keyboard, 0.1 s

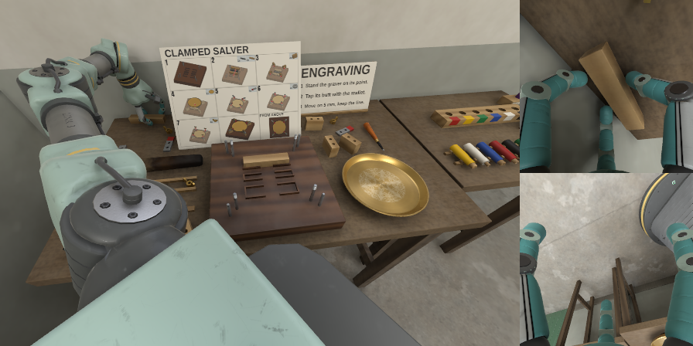R 487 322 -311, 0 100 0, -68 0 74, 142, tips 0 -82 147, 71 41 147, -71 41 147. L -414 466 701, -1 97 23, 4 23 -97, 52, tips 0 34 146, 30 -17 146, -30 -17 147. Base. Head 47 49. Camera 1289, 0 75 66, 100 0 0

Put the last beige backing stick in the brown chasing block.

L> x2 thumb 0 -2 0 index -1 1 0 middle 3 1 0
